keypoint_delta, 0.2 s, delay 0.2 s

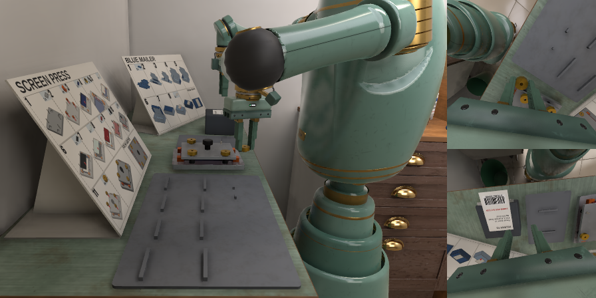R 8 172 1177, 0 100 0, 19 0 -98, 40. L 67 248 805, 0 100 0, -91 0 -40, 25. Base. Camera 334, 2 31 95, 100 -5 0

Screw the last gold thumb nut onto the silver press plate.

R500500500 L488499530511500491489500508 B500500500
